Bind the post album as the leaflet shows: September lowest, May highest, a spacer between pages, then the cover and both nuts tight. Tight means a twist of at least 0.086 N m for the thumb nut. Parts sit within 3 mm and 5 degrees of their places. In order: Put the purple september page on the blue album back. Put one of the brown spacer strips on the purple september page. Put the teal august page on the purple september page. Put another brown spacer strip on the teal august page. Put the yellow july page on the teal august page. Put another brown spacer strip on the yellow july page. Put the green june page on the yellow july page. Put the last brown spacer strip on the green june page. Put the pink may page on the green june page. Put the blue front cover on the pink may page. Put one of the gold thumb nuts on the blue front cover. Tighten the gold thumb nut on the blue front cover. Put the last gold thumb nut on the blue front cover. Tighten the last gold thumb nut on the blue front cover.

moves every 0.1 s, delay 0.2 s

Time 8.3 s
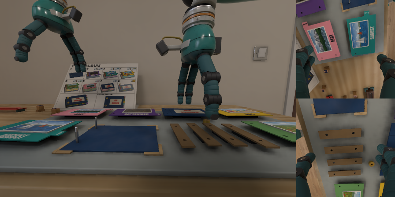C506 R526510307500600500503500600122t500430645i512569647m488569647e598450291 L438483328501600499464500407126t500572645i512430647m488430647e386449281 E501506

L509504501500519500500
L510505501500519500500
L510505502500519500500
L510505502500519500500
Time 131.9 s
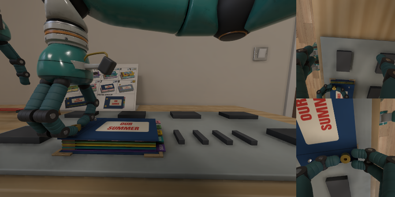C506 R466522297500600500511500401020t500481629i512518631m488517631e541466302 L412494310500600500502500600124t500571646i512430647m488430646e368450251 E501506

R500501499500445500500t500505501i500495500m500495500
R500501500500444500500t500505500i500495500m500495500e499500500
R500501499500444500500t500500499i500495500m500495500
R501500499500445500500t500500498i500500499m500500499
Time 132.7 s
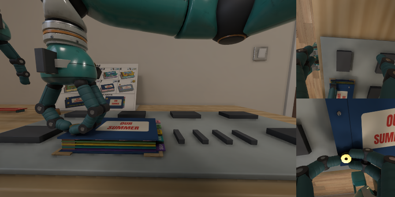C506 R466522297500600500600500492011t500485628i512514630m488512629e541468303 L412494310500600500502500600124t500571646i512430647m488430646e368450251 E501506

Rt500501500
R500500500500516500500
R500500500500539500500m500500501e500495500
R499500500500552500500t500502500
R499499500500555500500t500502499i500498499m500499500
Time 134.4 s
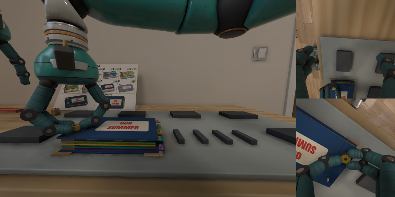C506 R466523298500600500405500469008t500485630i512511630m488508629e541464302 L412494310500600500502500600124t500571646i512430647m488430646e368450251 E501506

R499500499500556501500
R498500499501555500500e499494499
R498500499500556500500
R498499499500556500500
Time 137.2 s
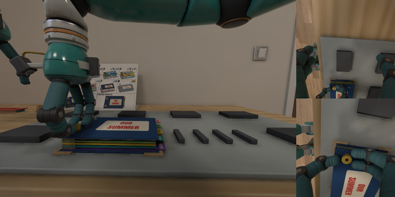C506 R467522297500600500460500592019t500481629i512517630m488518630e541461302 L412494310500600500502500600124t500571646i512430647m488430646e368450252 E501506

R500500500500444500500
R500501500500444500500
R500500501500444500500e498501500
R499500500500444499500
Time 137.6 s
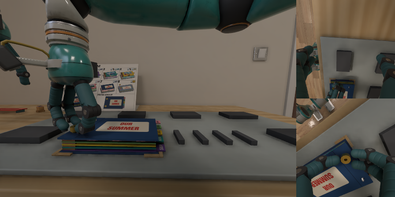C506 R467522298500600500403500523019t500481629i512517630m488518630e541464302 L412494310500600500502500600124t500571646i512430647m488430646e368450251 E501506

R499499500500445500500
R499500500500445500500
R500500500500444500500
R500500500500444500500e499501500
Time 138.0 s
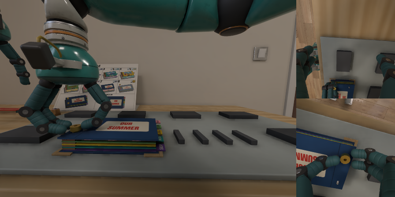C506 R466522298500600500417500444019t500481629i512517630m488518630e541465302 L412494310500600500502500600124t500571646i512430647m488430646e368450251 E501506

R499500500500445500500
R499500500500445500500
R499500499500444500500e499502500
R500500500500444500500
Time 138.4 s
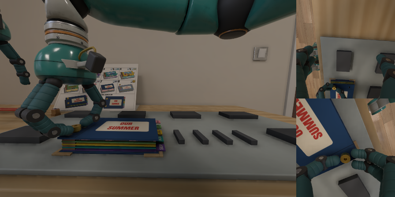C506 R466522298500600500485500401019t500481629i512517630m488518630e541466302 L412494310500600500502500600124t500571646i512430647m488430646e368450251 E501506

R500501500500445500500
R500501499500445500500t500505500i500495500m500496500e499501500
R500501499500444500500
R500500499500444500500t500505500m500496500
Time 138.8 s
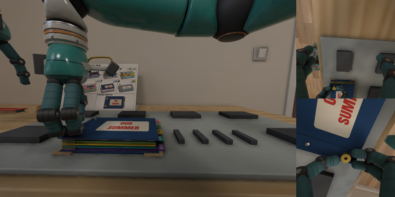C506 R466522297500600499563500422018t500482629i512516630m488517630e541467303 L412494310500600500502500600124t500571646i512430647m488430646e368450252 E501506

R501501499500444500500t500499500m500496501
R501501499500457500500i500500499m500496501e500499500
R500501500500479500500m500495501
Ri500501500m500495500
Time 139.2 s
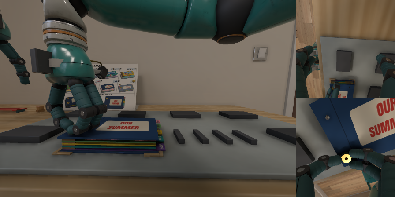C506 R466523297500600499598500482012t500484630i512514631m488513631e541468303 L412494310500600500502500600124t500571646i512430647m488430646e368450251 E501506

R500500500m500494500
Rt500503499i500499500m500498499
R500500500500500500500t500509495i500494497m500495496
R500500500500505500500t500511494i500492496m500493495
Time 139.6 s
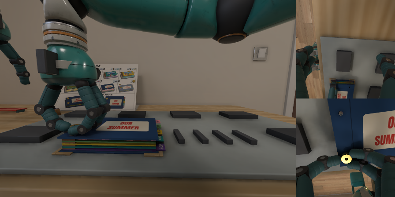C506 R466523297500600500600500492011t500484630i512515630m488507631e541467303 L412494310500600500502500600124t500571646i512430647m488430646e368450252 E501506

R499500500500524500500t500508496i500494497m500495496
R499499500500543500500t500507496i500493497m500495497
R499499500500552500500t500507496i500492496
R499499500500554500500t500509494i500491495m500496498
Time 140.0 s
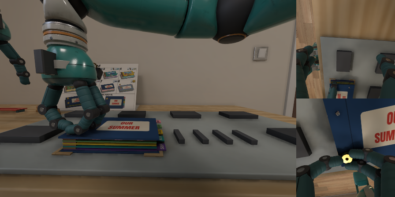C506 R466523297500600500595500469004t500488628i512514630m488504628e541467303 L412494310500600500502500600124t500571646i512430647m488430646e368450251 E501506

R499499500500554500500t500510494i500489495m500496498e498494499
R499500500500554500500t500510493i500489494m500496498
R499500500500554500500t500512493i500487494m500494498
R500500499500553500500i500486493
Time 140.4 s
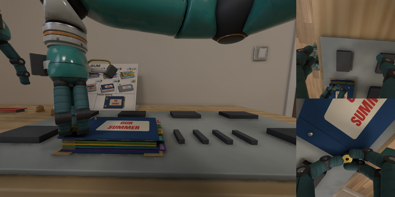C506 R466523298500600500544500410003t500488628i512513630m488503628e540467302 L412494310500600500502500600124t500571646i512430647m488430646e368450251 E501506

R500499499500553500500t500512493
R499499499500553500500e501496500
R499500499500554500500t500513492m500497499
R499499499501554500500
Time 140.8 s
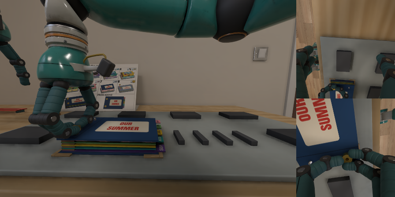C506 R466523298500600500466500406001t500488628i512512630m488500628e541466302 L412495310500600500502500600124t500571646i512430647m488430646e368450251 E501506

R498499499501554500500e498494499
R498499499500553501500
R498499499500553501500
R498500499500554500500i500486492m500498499
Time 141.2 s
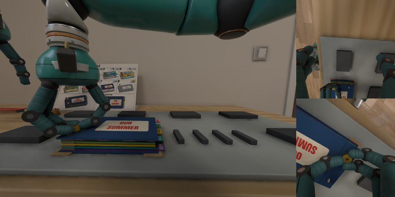C506 R467523298500600500409500459001t500488628i512512630m488500628e541464302 L412494310500600500502500600124t500571646i512430647m488430646e368450251 E501506

R498500499500554500500e498494499
R499499499500554500500
R499499500500554500500
R498499500500553500500
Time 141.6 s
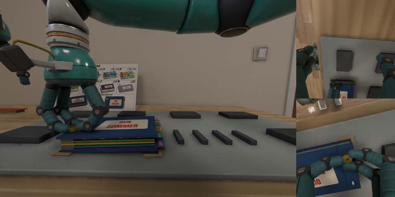C506 R467523298500600500407500537001t500488628i512512630m488500628e541463302 L412494310500600500502500600124t500571646i512430647m488430646e368450251 E501506

R498499500501554500500m500499500
R499500500501554500500e499493499
R499500500500554500500
R498499500500554501500
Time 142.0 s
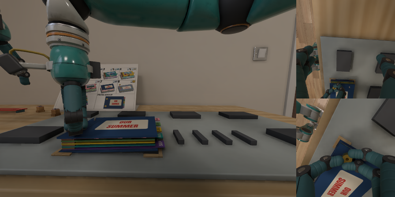C506 R467523297500600500462500592001t500489628i512512630m488500629e541462302 L412494310500600500502500600124t500571646i512430647m488430646e368450251 E501506

R498499500500554500500
R498499501500553500500e497491498
R499499501500554500500
R499499501501549500500
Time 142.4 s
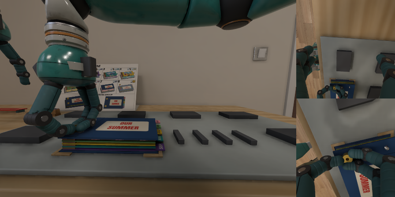C506 R467523297500600499540501592001t500489628i512512630m488501629e541459302 L412494310500600500502500600124t500571646i512430647m488430646e368450251 E501506

R500500500500529500500i500485491
R500500500500510500500t500511493i500486492m500500501
Rt500508495i500488493m500502502
hold
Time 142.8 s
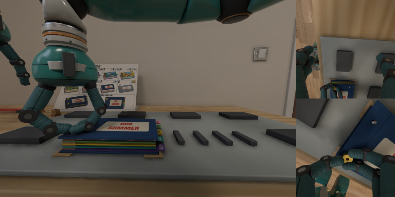C506 R467523297500600500582500557001t500489628i512513630m488501629e541458301 L412495310500600500502500600124t500571646i512430647m488430646e368450251 E501506

Rt500506496i500491495m500501501
R500499501500498500500t500502499i500497499m500499500
R501499501500496500500t500499500i500501500m500501500
R500499500500495500500t500498500i500502500m500502500
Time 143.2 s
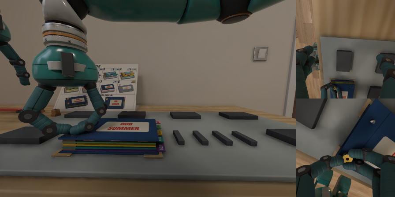C506 R466523297500600500582500558002t500488629i512513630m488501630e541458301 L412495310500600500502500600124t500571646i512430647m488430646e368450251 E501506

R500499501500494500500t500497499i500503499m500504500
R500499501500489500500t500496499i500503499m500507500
R501499501500481500500t500494500i500506500m500517501
R501499501500467500500t500497501i500506500m500519501
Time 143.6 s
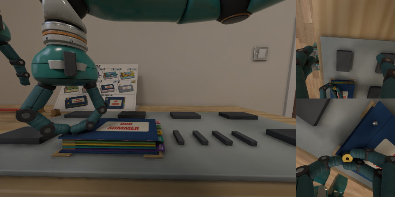C506 R467523297500600500575500566008t500485629i512517630m488503629e541459301 L412495310500600500502500600124t500571646i512430647m488430646e368450251 E501506

R501500502499455500500i500503500m500517501
R500501501499450500500i500498500m500505500e501504501
R500500500500449500500i500496500m500498501
R500499500500449500500
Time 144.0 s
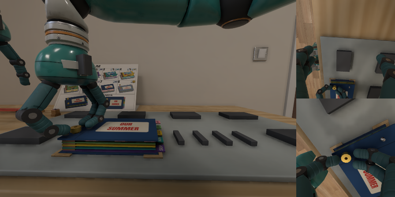C506 R467523297500600499525501597023t500482629i512521630m488522630e541460302 L412494310500600500502500600124t500571646i512430647m488430646e368450251 E501506

R500500500500449500500
R500501501500449500500e499501500
R500500501500449500500
R500500501500449500500
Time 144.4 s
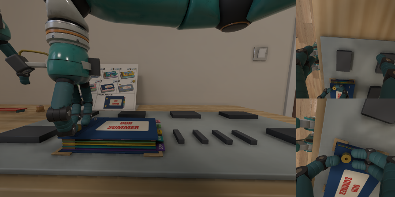C506 R467522298500600500451500587019t500482630i512518630m488518631e541462302 L412494310500600500502500600124t500571646i512430647m488430646e368450251 E501506

R500501500500449500500
R500500500500449500500
R499500500500449500500e499501500
R499500500500449499500
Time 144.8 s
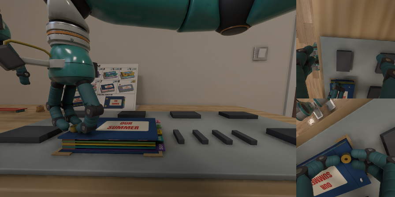C506 R467522298500600500404500529019t500482630i512518630m488518631e542464302 L412494310500600500502500600124t500571646i512430647m488430646e368450251 E501506

R499500501500449499500
R500500501500450500500
R500501500500450500500t500504500i500495500m500495500e501501500
R499501500500449500500
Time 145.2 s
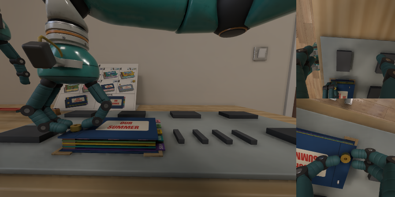C506 R467522298500600500410500455019t500482630i512518630m488518631e541465303 L412494310500600500502500600124t500571646i512430647m488430646e368450252 E501506

R499500500500449500500t500504500i500495500m500495500
R499501500500449500500t500498500i500495500m500495500
R499501499500454500500i500495500m500495500e499500500
R500501499500473500500i500500499m500495500
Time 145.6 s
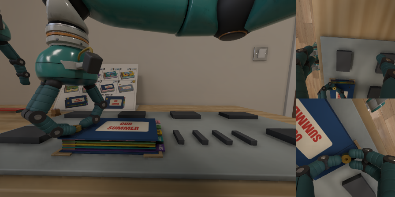C506 R466523298500600500466500406012t500484630i512513631m488512631e541467302 L412494310500600500502500600124t500571646i512430647m488430646e368450251 E501506

R500500501500490500500i500501500m500495500
Rt500502499i500499499m500499499
Rt500507497i500494498m500496497
Rt500512493i500489495m500492494
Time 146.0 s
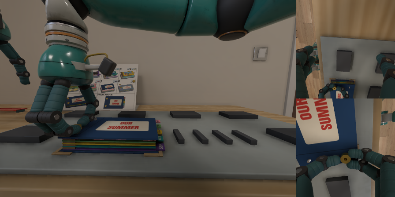C506 R466523298500600500491500400011t500482630i512512631m488508631e541466303 L412494310500600500502500600124t500571646i512430647m488430646e368450252 E501506

R500500500500501500500t500512493i500489494m500490494
R500499500500506500500t500511494i500489495
R500499500500512500500t500511494i500489494m500491495
R500499500500519500500t500512494i500488494m500493496
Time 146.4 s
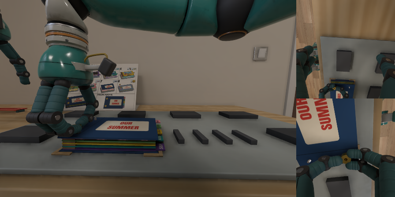C506 R466523298500600500484500401004t500487628i512510630m488505629e541466302 L412494310500600500502500600124t500571646i512430647m488430646e368450251 E501506

R500500500500524500500t500512493i500487493
R500500500500531500500i500486493
R500500500500537500500t500512493m500493497
R500499500500543500500t500513492e500497500
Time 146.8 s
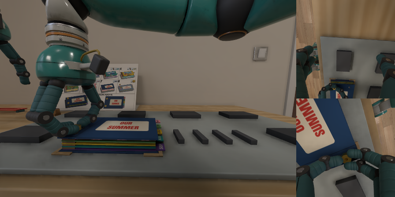C506 R466523298500600500447500415003t500487629i512510630m488504629e541466302 L412494310500600500502500600124t500571646i512430647m488430646e368450251 E501506

R500499501500547500500i500486492
R499499501500550500500
R499499500501551500500e499494499
R499500500501551500500
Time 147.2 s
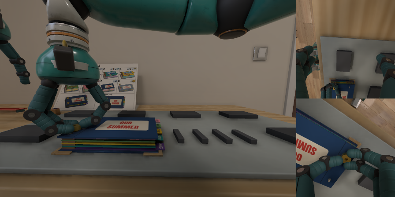C506 R466522298500600499404500470003t500487629i512510631m488503629e541465303 L412494310500600500502500600124t500571646i512430647m488430646e368450252 E501506

R499500501500551500500
R499500501500551500500
R499499501500551500500e500494499
R499500500500551500500
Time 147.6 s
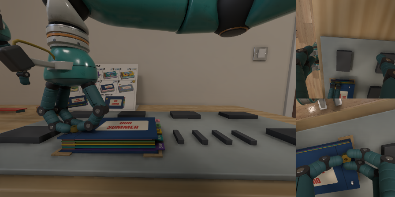C506 R467523298500600500406500535003t500487629i512510631m488503629e541464302 L412494310500600500502500600124t500571646i512430647m488430646e368450252 E501506

R499500501501551500500
R499500501501551500500i500485491m500495497
R499499501500550500500
R499500501500551500500e501495500
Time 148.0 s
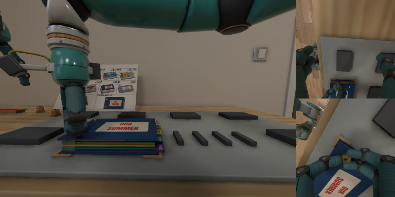C506 R467523298500600500456500590003t500487629i512510631m488503629e541463302 L412495310500600500502500600124t500571646i512430647m488430646e368450251 E501506

R499500501500551500500
R499499501500551500500
R499499502500551500500
R499500502501551500500e498492498
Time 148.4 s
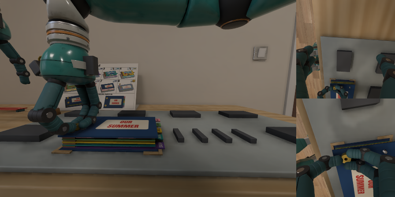C506 R467522298500600499538500592003t500487629i512510631m488503630e541460302 L412493310500600501502499600124t500571646i512430647m488430646e368450252 E501506

R499500502501550500500i500487493m500492494
R499500502500535500500
R500500500500486500500 L500500500
R500500500500474500500
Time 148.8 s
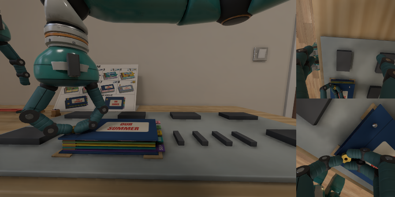C506 R467523298500600500580500561004t500487629i512510631m488504629e541459302 L412495310500600500502500600124t500571646i512430647m488430646e368450251 E501506

hold
L500500500
hold
R500500500500504500500
R500500500500512500500
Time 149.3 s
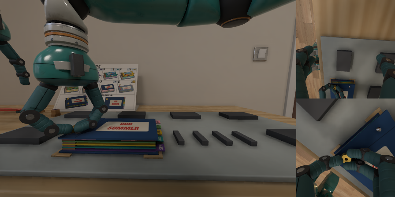C506 R467523297500600500566500575002t500487629i512510631m488503629e541460302 L412494310500600500502500600124t500571646i512430647m488430646e368450251 E501506

R500500500500516500500
R500500500500511500500
hold
hold
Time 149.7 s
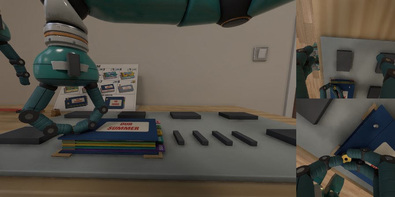C506 R467523297500600500577500564003t500487629i512510631m488503629e541460302 L412494310500600500502500600124t500571646i512430647m488430646e368450251 E501506

hold
Rt500510494i500491494m500497497
Rt500501498i500501498m500507500
Rt500493501i500509499m500511501
Rt500490502i500510500m500517502
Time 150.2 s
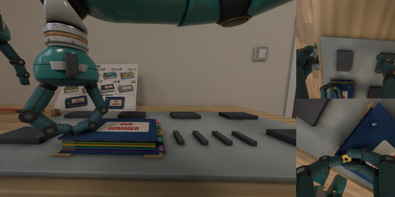C506 R467523297500600500578500563004t500487629i512512631m488505629e541460302 L412494310500600500502500600124t500571646i512430647m488430646e368450251 E501506

Rt500490502i500509500m500516502
Rt500495500i500505500m500510501
Rt500499499i500501500m500503500
Rt500501499
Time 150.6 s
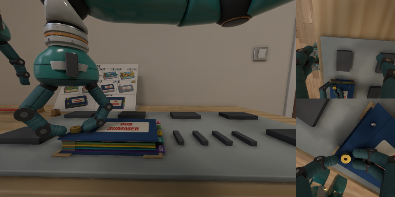C506 R467523297500600500578500563028t500477630i512522631m488522631e541460302 L412494310500600500502500600124t500571646i512430647m488430646e368450251 E501506

Rm500499500
R500499500m500499500
R501489500
R504477499t500497500i500503500m500503500e504483498
R513474498500496500500t500496500i500504500
R523478497500492500500m500503500
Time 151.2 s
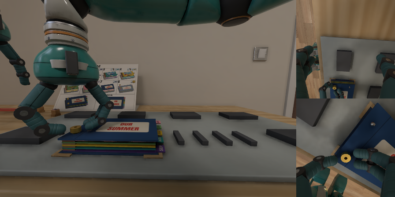C506 R467518297500600500578500563028t500477629i512522631m488522631e542456301 L412494310500600500502500600124t500571646i512430647m488430646e368450251 E501506

R535487497500488500500
R545496496499484499500
R551501495499483499500
R553502495500483500500
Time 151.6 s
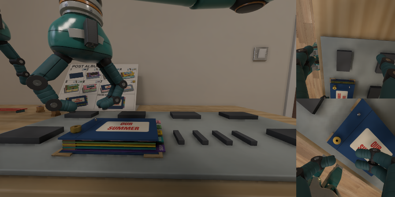C506 R482512296500600500566500575034t500474629i512525631m488525631e556453302 L412494310500600500502500600124t500571646i512430647m488430646e368450251 E501506

R554502495500482500500
R554501495499482499500e553502490
R554502495499482499500e554500485
R553502495500482499500e555501481
